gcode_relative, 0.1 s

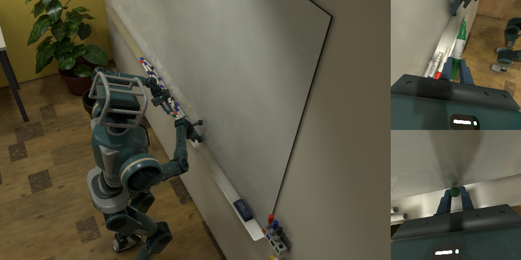R 525 159 791, 56 0 -83, 0 -100 0, 23. L 431 378 860, 31 -60 -74, -95 -17 -26, 18. Base. Camera -232 -1250 2519, 32 62 -72, 90 -44 2

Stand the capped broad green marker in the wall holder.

T1 G91 G1 X-3.5 Y-2.1 Z8.6 A1.1 B0.7 C-0.5 S0.0
T2 G91 G1 X0.0 Y0.0 Z0.0 A0.0 B0.0 C0.0 S0.0
